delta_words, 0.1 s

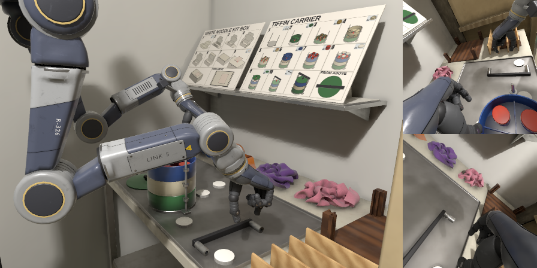R 107 338 625, 0 100 0, 83 0 55, 29, tips 15 17 124, 15 77 126, 6 44 74, -10 40 66, -21 39 59. L -18 247 909, -8 98 -20, -93 0 38, 29, tips 15 -16 125, 15 -77 126, 7 -44 74, -10 -40 66, -21 -39 59. Base. Camera 1240, 0 23 97, 100 0 0

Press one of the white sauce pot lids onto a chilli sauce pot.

R right 0 close 1t500500500i500499500m500500499r500500500l500500500 L right 20 down 35 away 18 tipaway 2 cw 4 tipright 1 open 1t500500500m500500499r500500500l500500500 B500500500
